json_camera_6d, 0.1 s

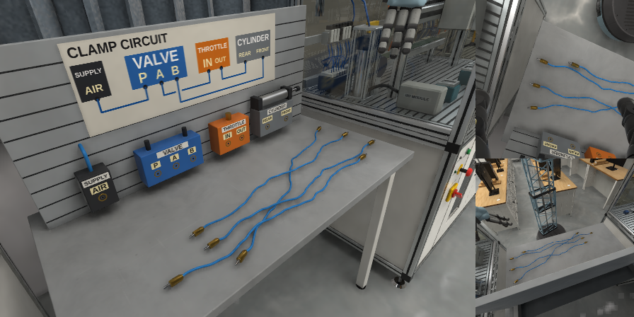R 495 -349 895, 6 86 51, -51 46 -72, 152, tips 0 -93 176, 30 123 158, 0 90 178, -30 123 158. Base. Camera 555, -6 -86 -51
{"arm": {"position": [0.495, -0.349, 0.895], "rotation": [0.858, 0.215, -0.466, -0.510, 0.463, -0.725], "gripper": 0.152, "thumb": [0.000, -0.093, 0.176], "index": [0.030, 0.123, 0.158], "middle": [0.000, 0.090, 0.178], "ring": [-0.030, 0.123, 0.158]}, "base": [0.000, 0.000, 0.000]}

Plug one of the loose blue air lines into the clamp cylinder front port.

{"arm": {"position": [0.495, -0.349, 0.895], "rotation": [0.858, 0.215, -0.466, -0.510, 0.463, -0.725], "gripper": 0.152, "thumb": [0.000, -0.092, 0.176], "index": [0.030, 0.125, 0.157], "middle": [0.000, 0.090, 0.178], "ring": [-0.030, 0.125, 0.157]}, "base": [0.016, 0.000, -0.008]}
